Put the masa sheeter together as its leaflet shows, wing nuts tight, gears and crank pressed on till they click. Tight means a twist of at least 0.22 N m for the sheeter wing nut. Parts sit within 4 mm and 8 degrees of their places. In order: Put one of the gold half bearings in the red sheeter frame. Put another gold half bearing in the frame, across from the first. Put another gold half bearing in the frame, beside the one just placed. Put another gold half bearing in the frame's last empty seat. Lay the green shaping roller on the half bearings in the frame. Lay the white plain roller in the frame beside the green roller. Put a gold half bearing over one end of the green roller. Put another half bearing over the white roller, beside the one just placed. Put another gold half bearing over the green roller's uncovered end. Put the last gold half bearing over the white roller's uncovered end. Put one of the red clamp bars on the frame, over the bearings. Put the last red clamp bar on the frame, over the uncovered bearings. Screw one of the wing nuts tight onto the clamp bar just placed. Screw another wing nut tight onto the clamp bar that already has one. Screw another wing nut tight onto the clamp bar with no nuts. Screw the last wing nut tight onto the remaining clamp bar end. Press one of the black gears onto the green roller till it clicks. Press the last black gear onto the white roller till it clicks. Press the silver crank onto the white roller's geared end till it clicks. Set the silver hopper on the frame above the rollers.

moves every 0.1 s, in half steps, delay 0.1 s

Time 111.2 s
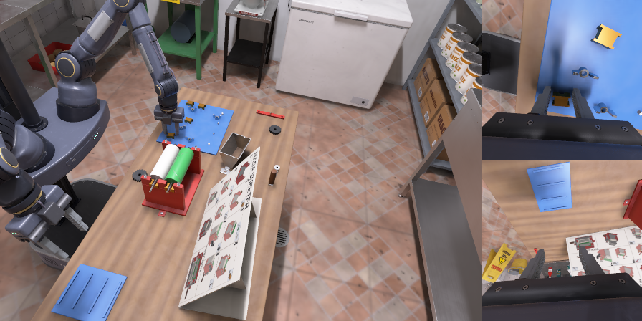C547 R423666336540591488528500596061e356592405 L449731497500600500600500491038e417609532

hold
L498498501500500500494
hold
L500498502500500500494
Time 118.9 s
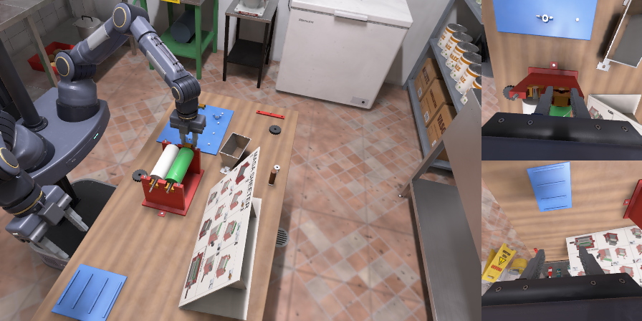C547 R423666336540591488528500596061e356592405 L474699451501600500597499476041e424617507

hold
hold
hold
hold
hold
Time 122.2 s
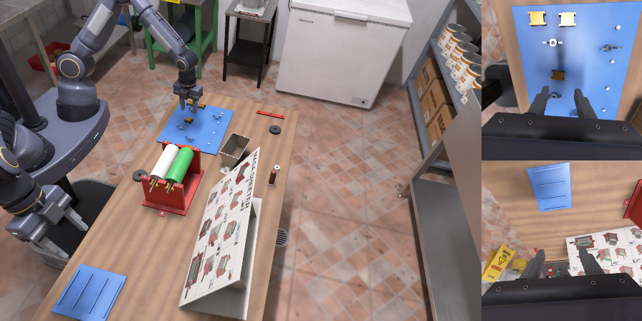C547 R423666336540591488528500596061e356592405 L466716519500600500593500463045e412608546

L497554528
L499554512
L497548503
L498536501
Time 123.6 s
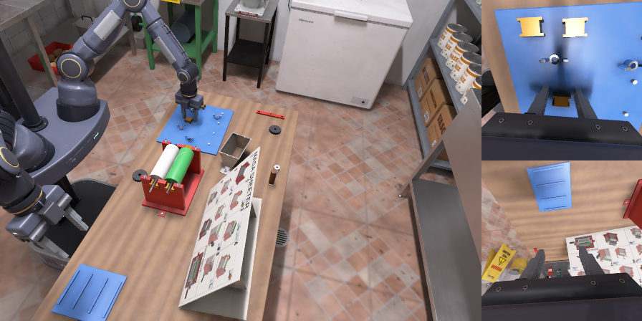C547 R423666336540591488528500596061e356592405 L466731523500600500593500463045e418615547

hold
L498498501500502498494
hold
L500498500500500500500
hold
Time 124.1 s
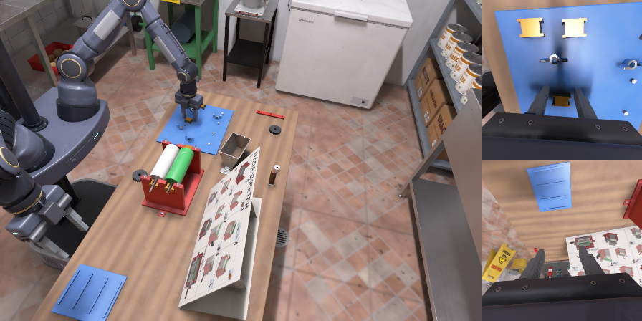C547 R423666336540591488528500596061e356592405 L466731523501600500593499462045e418614547

L498498500500500500494
hold
L498498501500500500494
hold
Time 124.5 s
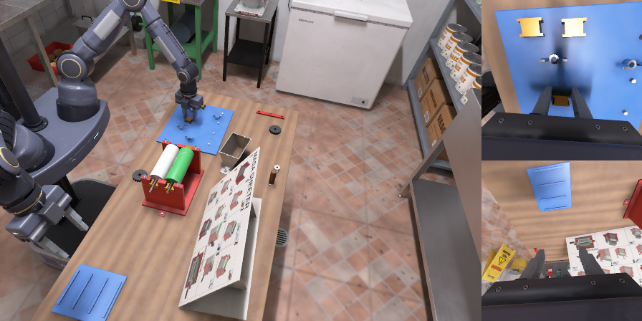C547 R423666336540591488528500596061e356592405 L466731523500600500593500462032e418614547

L498500500500500500494
hold
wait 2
L498488501
L498476501
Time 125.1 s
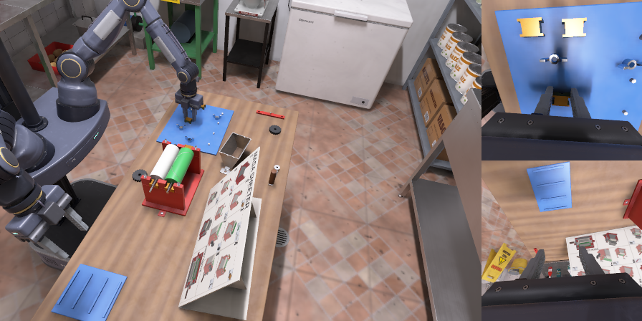C547 R423666336540591488528500596061e356592405 L466730523500600500593500462031e418614547

L500460500
L498450500
L499442498
L498442491
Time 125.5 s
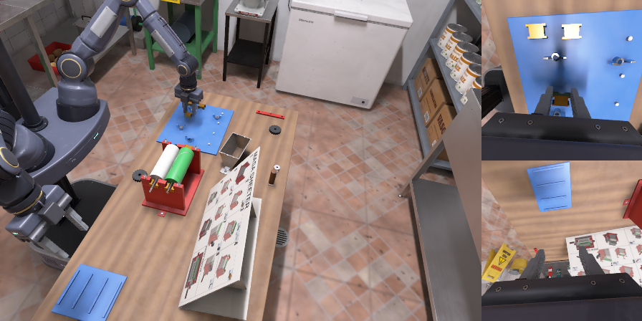C547 R423666336540591488528500596061e356592405 L466720523500600500593500462031e413609547

L497448479500498500500
L498456467
L497466454500496500500
L495472445500496500500
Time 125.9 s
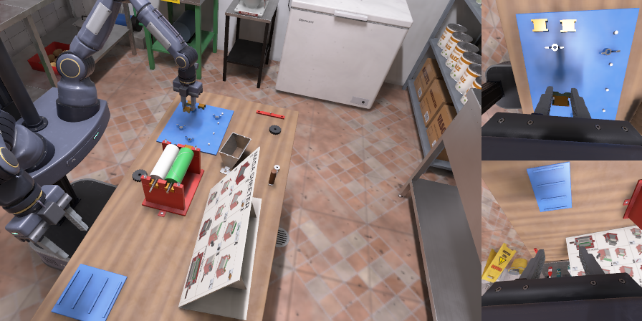C547 R423666336540591488528500596061e356592405 L466711516500600500593500464031e409606545

L496476441500496500500
L496478441500496500500
L496478439500496500500
L494474439500496500500
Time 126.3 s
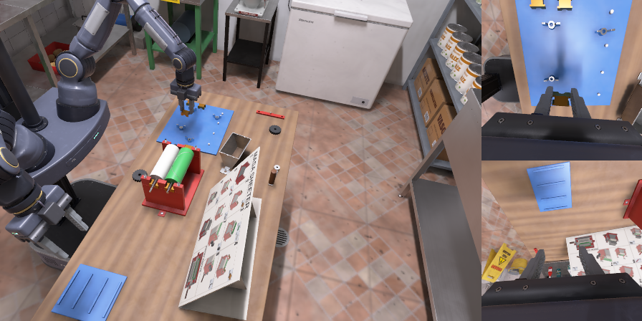C547 R423666336540591488528500596061e356592405 L466706503500600500594500467031e410605540

L494474439500496500500
L494476441498494500500
L496476439
L496476439500496500500
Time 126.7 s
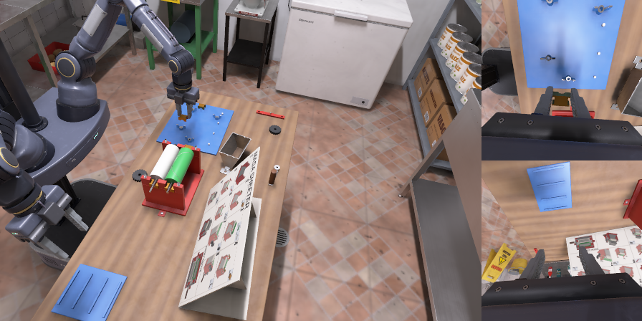C547 R423666336540591488528500596061e356592405 L465701490500600500596500470031e412604534

L496476439500496500500
L496476437500496500500
L496478441500496500500
L494478441500496500500
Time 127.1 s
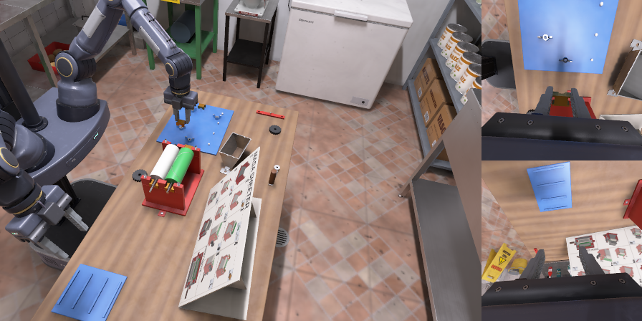C547 R423666336540591488528500596061e356592405 L464696476500600500596500473031e414605527

L494480441498496500500
L491484442498496500500
L487490441
L485496443
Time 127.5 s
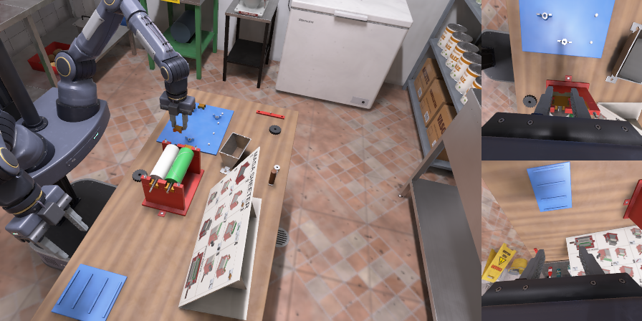C547 R423666336540591488528500596061e356592405 L463693463500600500597500476031e415606519

L487502452
L490506465
L492510482
L495512495
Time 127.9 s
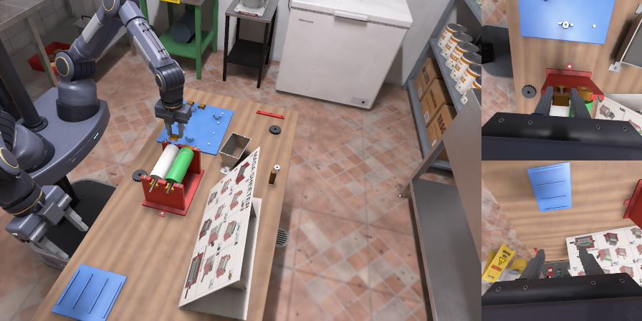C547 R423666336540591488528500596061e356592405 L461694455500600500597500476031e416608514

L498508500
hold
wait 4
L498500501500502500500
hold
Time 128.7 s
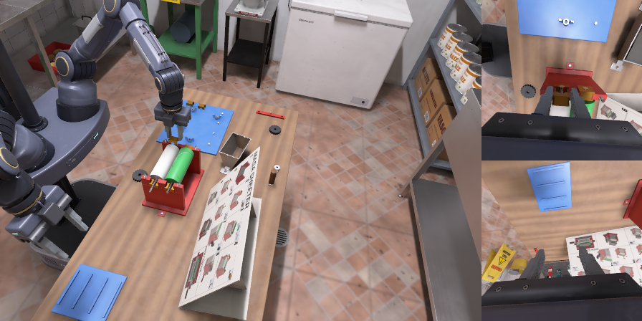C547 R423666336540591488528500596061e356592405 L461695454500600500597500476031e417608513

L498502501
L500504502
L500504502
L500504502
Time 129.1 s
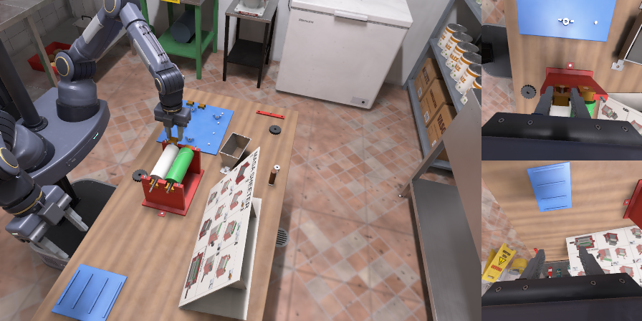C547 R423666336540591488528500596061e356592405 L461696454500600500597500475031e417609513

L498504501
L498506501
hold
L500504502
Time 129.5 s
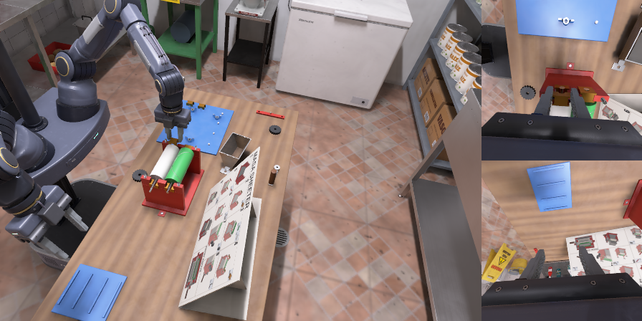C547 R423666336540591488528500596061e356592405 L461698454500600500597500475031e417609513

L500504502
L500506502
L498504501
L498504501
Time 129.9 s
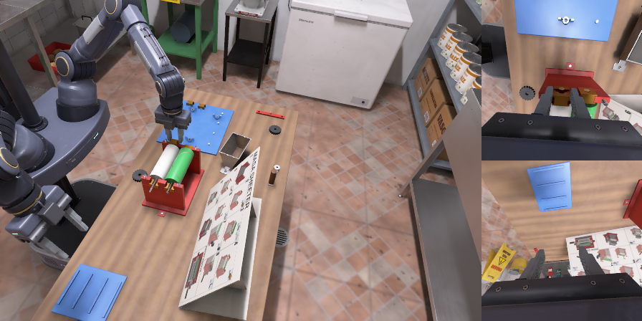C547 R423666336540591488528500596061e356592405 L461699454500600500597500475031e418609513

L500502502
hold
hold
L500500502500500500515
L500500502500500500506
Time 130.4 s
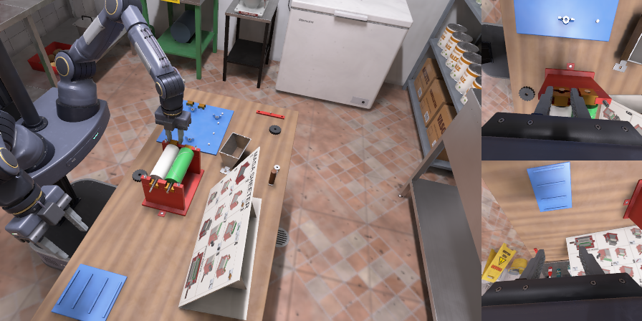C547 R423666336540591488528500596061e356592405 L461700454500600500597500475031e418610513

hold
hold
L498500501500500500494
hold
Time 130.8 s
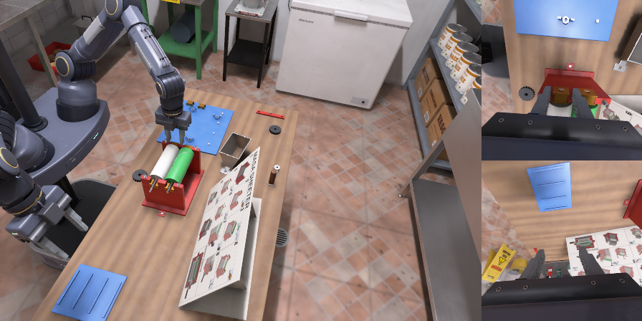C547 R423666336540591488528500596061e356592405 L461700454500600500597500475037e418610513

hold
hold
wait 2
L498488501
L498476501500498500505
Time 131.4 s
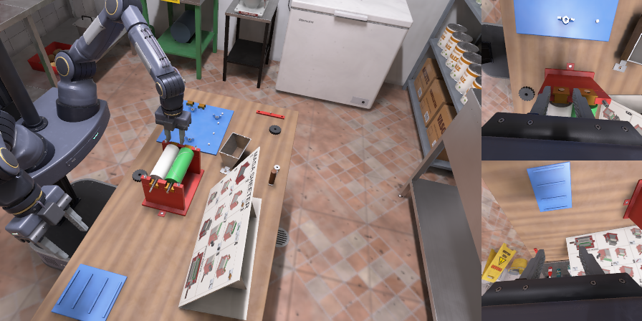C547 R423666336540591488528500596061e356592405 L461699454500600500597500475039e418609513

L499468506500494498500
L499472512500490500500
L501482523500480500500
L503492530500470500500
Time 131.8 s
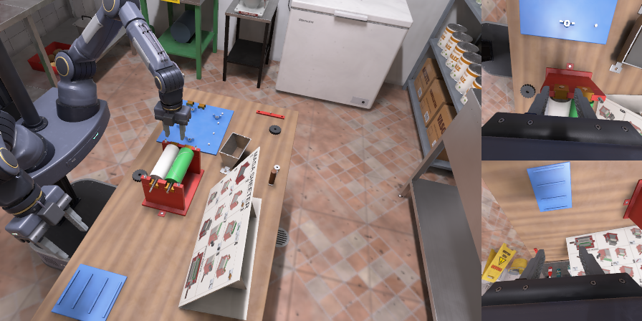C547 R423666336540591488528500596061e356592405 L461694456500600500598500481044e416607515

L503498532500466500500
L504500534500464500500
L502502533500464500500
L502502533500464500500
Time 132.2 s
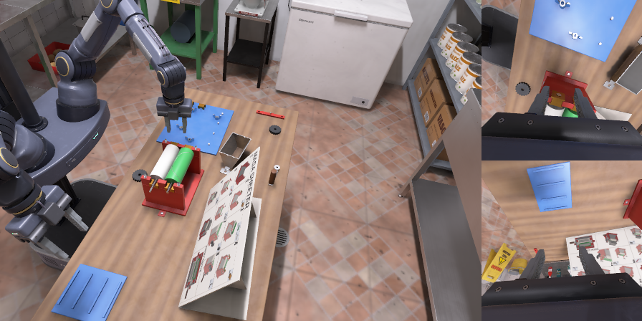C547 R423666336540591488528500596061e356592405 L462694463500600500600500507044e413605518

L504502534500464500500
L504504536500466500500
L502504535500464500500
L502502535500464500500
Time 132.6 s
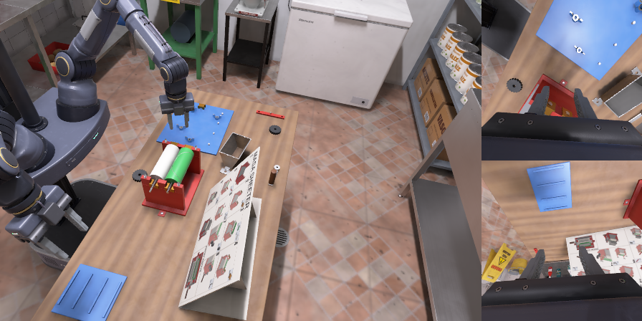C547 R423666336540591488528500596061e356592405 L463695470500600500594500533044e411603520

L502502533500466500500
L502502533500466500500
L502502533500464500500
L504502534500464500500
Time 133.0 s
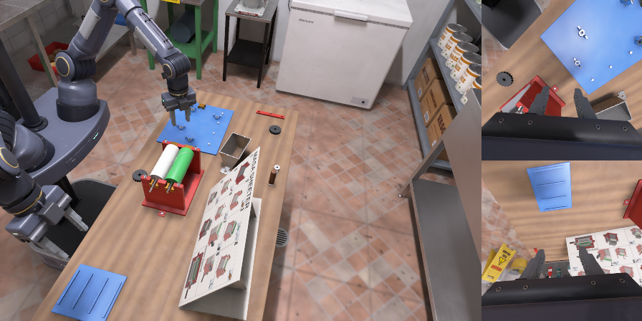C547 R423666336540591488528500596061e356592405 L464695477500600500582500557044e409602523

L504502534500466500500
L502502535500466500500
L502502535500464500500
L502502533500464500500
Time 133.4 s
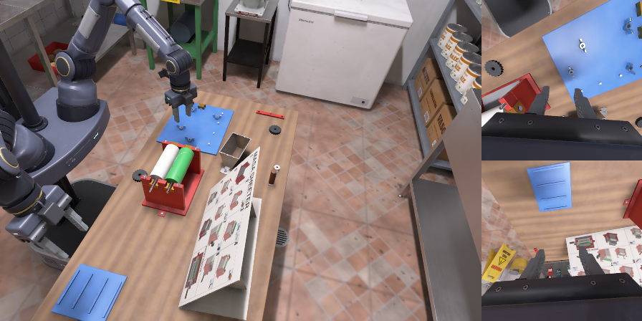C547 R423666336540591488528500596061e356592405 L465696484500600500564500577044e408601525

L504502534500464500500
L504504534500464500500
L504506536500464500500
L505506538500466500500
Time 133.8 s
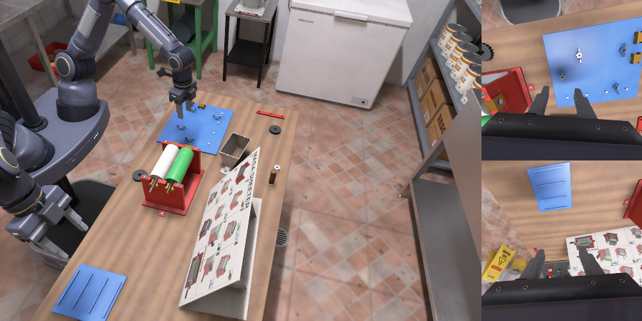C547 R423666336540591488528500596061e356592405 L466697491500600500541500591044e406600526

L507506539500464500500
L507508539500464500500
L506508536500464498500
L505508538500464498500
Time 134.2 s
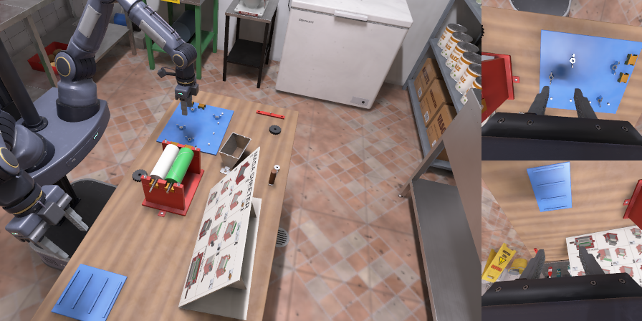C547 R423666336540591488528500596061e356592405 L467699499500600500516500599044e406600528

L505508538500466500500
L505508538500466500500
L508508537500464500500
L507508539500464500500
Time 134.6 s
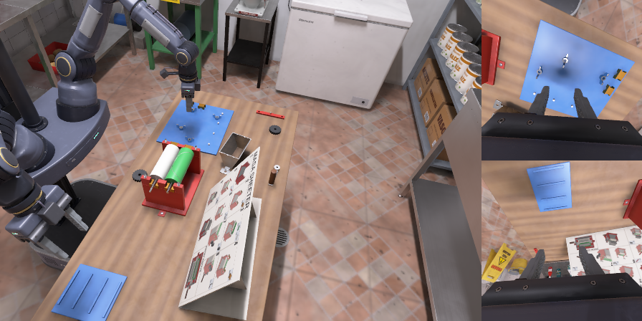C547 R423666336540591488528500596061e356592405 L469701507500600500489500599044e406600529

L507508539500466500500
L506508536500466500500
L506508536500466500500
L508506537500464500500
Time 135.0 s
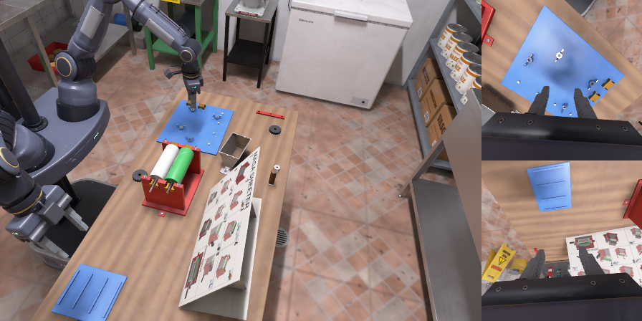C547 R423666336540591488528500596061e356592405 L470703515500600500463500593044e407601530

L506506536500464500500
L505506538500464500500
L506506536500466498500
L507508539500464498500
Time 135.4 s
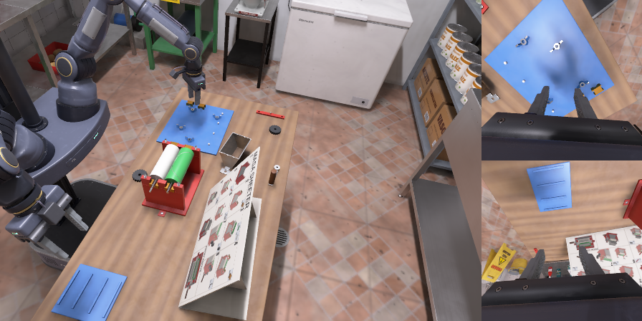C547 R423666336540591488528500596061e356592405 L472705523500600500440500580044e408601531

L505510538500464500500
L507512539500464500500
L506516536500466500500
L506520534500466500500
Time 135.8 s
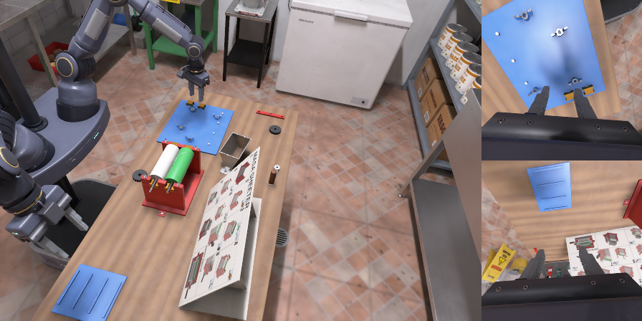C547 R423666336540591488528500596061e356592405 L474707531500600500421500561044e410603531

L507524532500464500500
L507528532500464500500
L505532530500464498500
L504536526500466498500
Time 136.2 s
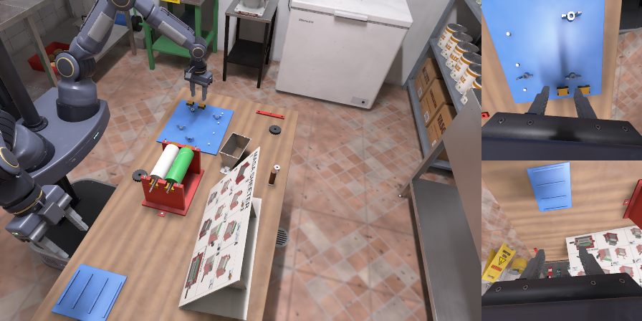C547 R423666336540591488528500596061e356592405 L475713538500600500407500537044e415606531

L504544519500478500500
L503552513500490500500
L501552506
L498546501
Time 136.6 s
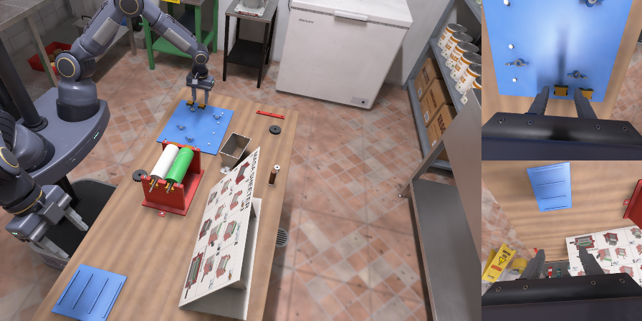C547 R423666336540591488528500596061e356592405 L476723542500600500403500524044e421612531

L498536500
L498524500
L498512500
hold
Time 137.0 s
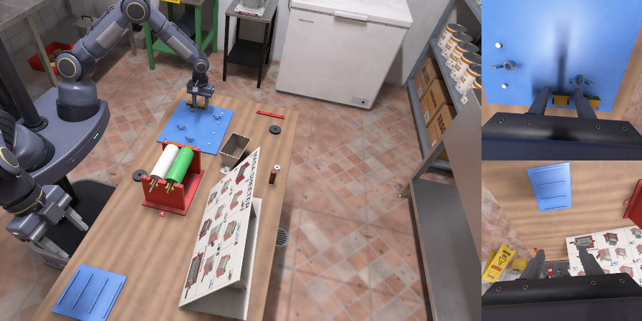C547 R423666336540591488528500596061e356592405 L476731542500600500403500524044e423615531

hold
L499498504500498500500
hold
L499498504
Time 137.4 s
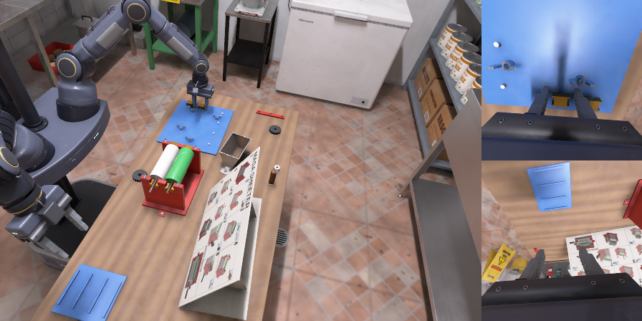C547 R423666336540591488528500596061e356592405 L477731543500600500403500523044e423615532

hold
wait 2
L498498500500500500494
hold
hold
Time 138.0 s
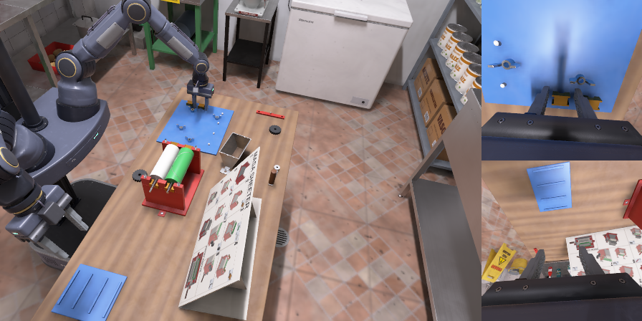C547 R423666336540591488528500596061e356592405 L477731543500600500403500523040e423615532

L500500500500500500494
hold
L498500501500500500494
L498498501
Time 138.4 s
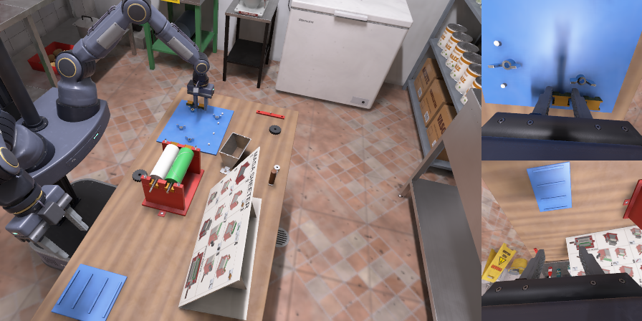C547 R423666336540591488528500596061e356592405 L477731543500600500403500523031e424615531

L498498501500500500494
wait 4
L498488500
L498474500
L498458500
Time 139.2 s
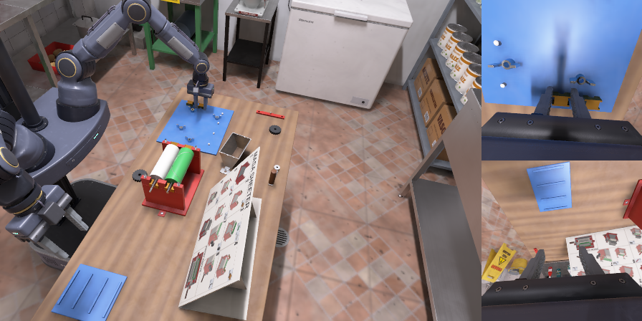C547 R423666336540591488528500596061e356592405 L477729543500600500403500523031e422614532

L498448500
L499442496
L496442491
L497448477
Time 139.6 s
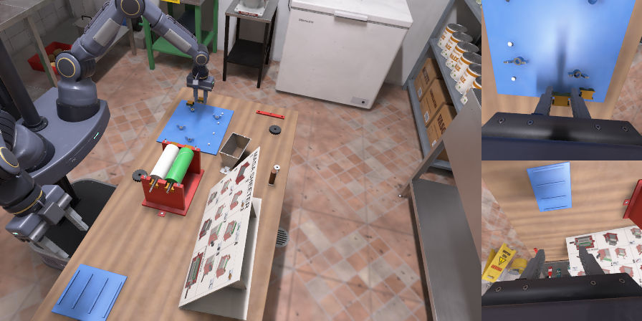C547 R423666336540591488528500596061e356592405 L477718542500600500403500523031e417608531

L496458464
L500468451e484486488
L499476442e489490485
L498480438e492492475
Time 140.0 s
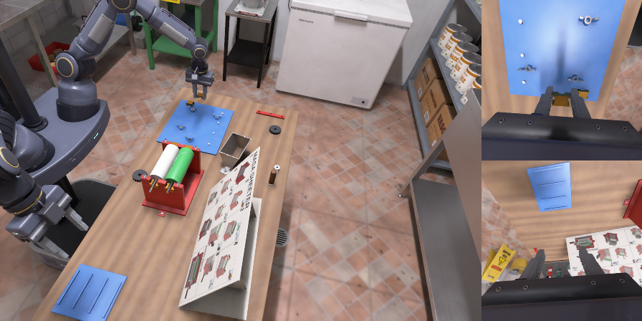C547 R423666336540591488528500596061e356592405 L477710533500600500403500523031e413605528

L496480437
L496480439
L496478439
L497478436
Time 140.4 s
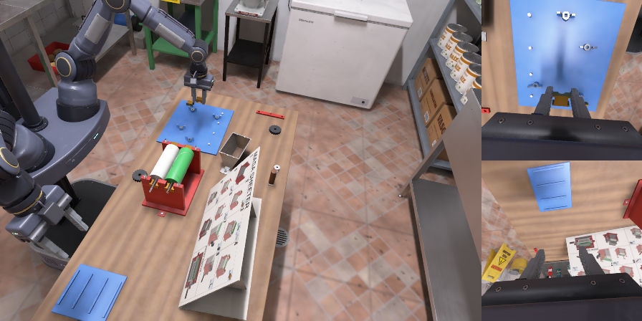C547 R423666336540591488528500596061e356592405 L476706520499600500403499523031e411603522

L498478438
L498478438
L497476436498502500500
L496478437
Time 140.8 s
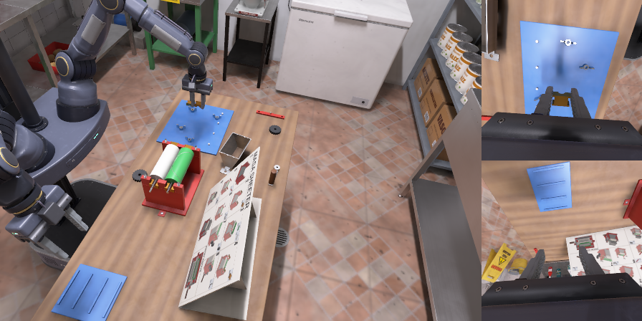C547 R423666336540591488528500596061e356592405 L476701506500600500403500523031e410602517

L496478437
L496478437
L496478437
L498480440
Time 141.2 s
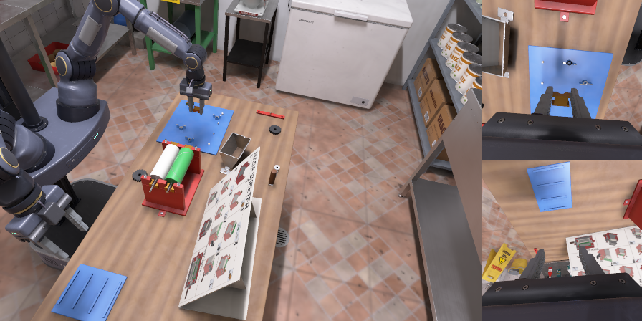C547 R423666336540591488528500596061e356592405 L476697492500600500403500524031e409602511

L498480440
L496478439
L496478439
L494482439
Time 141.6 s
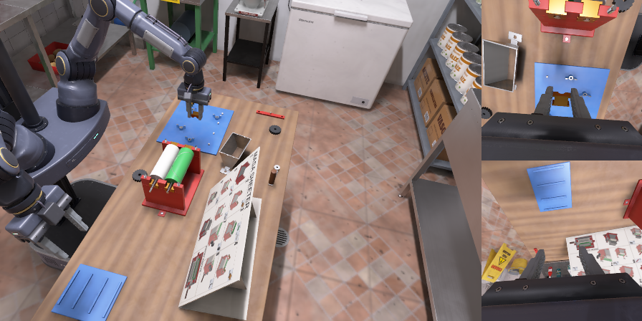C547 R423666336540591488528500596061e356592405 L476692478500600500403500524031e409604504

L493488437
L489492434
L487496435
L484498437500500498500
